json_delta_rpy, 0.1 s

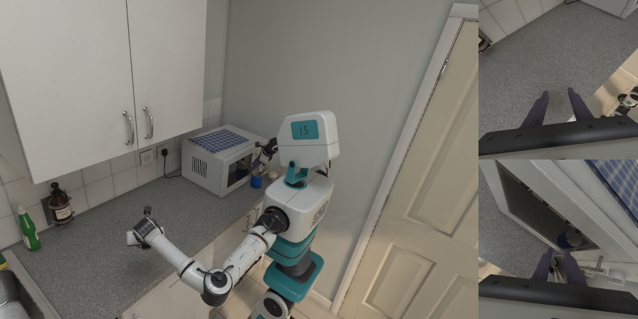R 491 -335 168, 55 -10 -83, 37 -86 35, 30. L 444 497 150, 47 -33 -82, -57 -82 0, 50. Camera -302 992 1031, 50 -73 -47, -79 -60 10

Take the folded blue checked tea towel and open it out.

{"right": {"position": {"x": -2.0, "y": 2.2, "z": 16.0}}}
